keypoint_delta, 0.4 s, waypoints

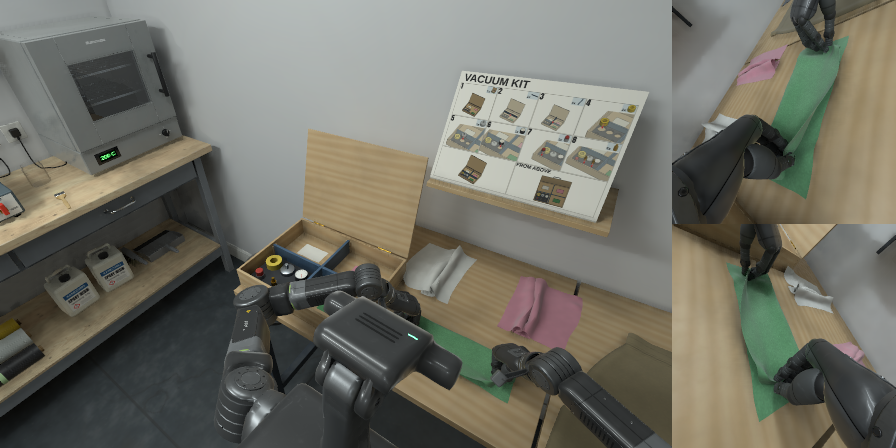R 357 882 502, 0 100 0, -16 0 99, 0, tips 15 39 125, 22 52 126, 4 51 126, -12 47 121, -28 49 110. L 148 883 662, -1 100 0, -99 -1 -16, 0, tips 17 -43 124, 21 -57 125, 5 -50 127, -13 -47 122, -27 -49 109. Base. Camera 903, -3 60 80, 100 6 0

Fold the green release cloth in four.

R500500500503500482497500517t501488499i499516501m500515500r500518501l500520500 L500500500479500497521500503t498517500i500488500m499483499r499480500l498479501 B500500500
